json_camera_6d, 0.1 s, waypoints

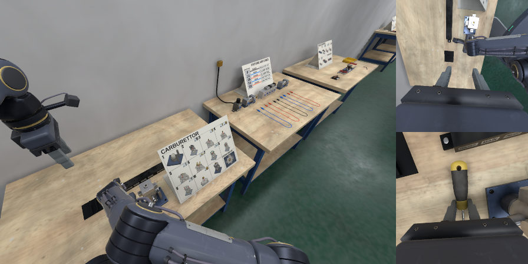R -322 367 708, -6 66 75, 87 -33 36, 25. L -368 69 424, 0 73 69, 60 54 -58, 50. Base. Camera 771, 0 -73 -69
{"right": {"position": [-0.322, 0.367, 0.708], "rotation": [-0.485, -0.677, 0.554, 0.873, -0.334, 0.357], "gripper": 0.025}, "left": {"position": [-0.368, 0.069, 0.424], "rotation": [0.796, -0.418, 0.437, 0.605, 0.544, -0.581], "gripper": 0.050}, "base": [0.000, 0.000, 0.000]}

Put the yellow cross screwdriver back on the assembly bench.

{"right": {"position": [-0.321, 0.368, 0.708], "rotation": [-0.486, -0.673, 0.557, 0.872, -0.334, 0.357], "gripper": 0.050}, "left": {"position": [-0.367, 0.069, 0.424], "rotation": [0.796, -0.418, 0.437, 0.605, 0.544, -0.581], "gripper": 0.050}, "base": [0.000, 0.000, 0.000]}
